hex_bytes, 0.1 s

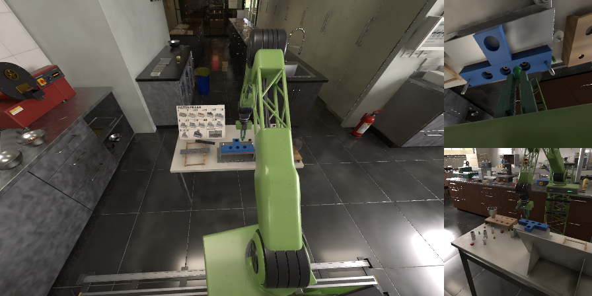R 158 763 832, 1 97 -25, 100 0 5, 10. Base. Camera 938, 0 72 69, 100 0 0

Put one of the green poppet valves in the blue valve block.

7B2833899800800800FFF800800800
